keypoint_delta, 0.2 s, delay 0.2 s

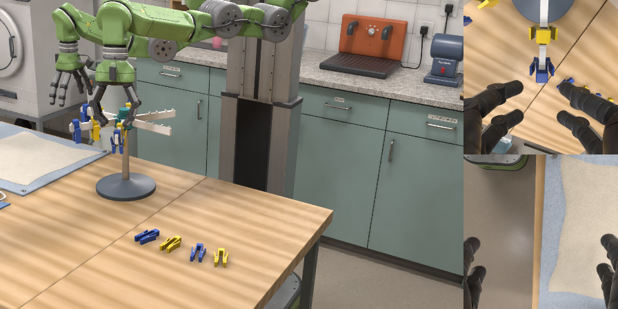R -496 577 1841, 0 100 0, -40 0 -91, 126, tips 18 -74 147, 18 74 147, -18 74 147, -18 -74 147. L -263 484 1361, 1 98 -18, 100 0 3, 38, tips 18 27 147, 18 -27 147, -18 -27 146, -18 27 146. Base. Camera 741, 2 38 92, 100 -5 0

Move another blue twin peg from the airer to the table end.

R500500499m500500500 L501523498488501500510501501t500494500i500505500m500504500r500496500 B500500500
